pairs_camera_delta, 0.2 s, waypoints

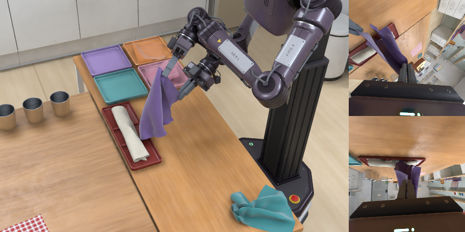R 19 -72 1865, -69 72 -7, 62 54 -57, 2. L -28 -140 1725, -53 85 -4, 8 0 -100, 2. Base. Camera 1339, 3 -74 -67

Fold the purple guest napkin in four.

R: grip=-1 | L: position x=+0 y=+0 z=+0 rotation rx=-0.1 ry=+0.0 rz=+0.0 grip=+1 | base forward=+0 left=+0 turn_left=+0.0
